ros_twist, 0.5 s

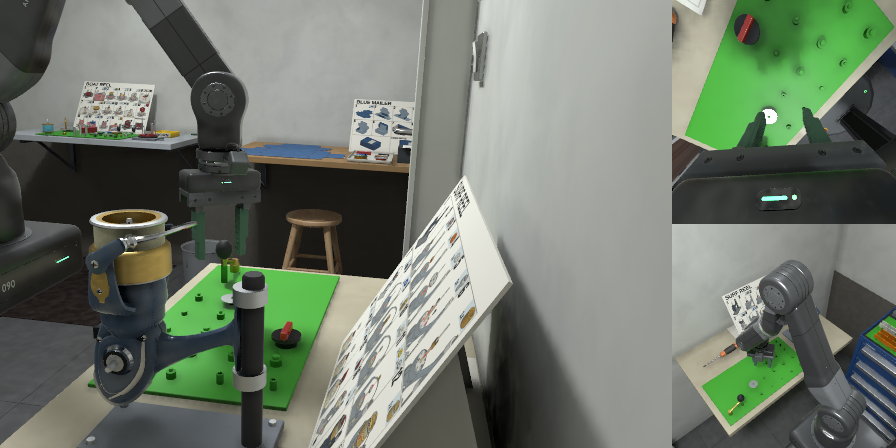R 461 23 116, 0 -1 -100, -76 -65 1, 53. Base. Camera 747 -768 373, -13 96 -25, 99 15 5

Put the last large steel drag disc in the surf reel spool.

twist: {linear: {x: -0.008, y: 0.109, z: -0.114}, angular: {x: 0.00, y: 0.00, z: 0.00}}
gripper: {position: 0.053}
cmd_vel: {linear: {x: 0.000, y: 0.000}, angular: {z: 0.000}}
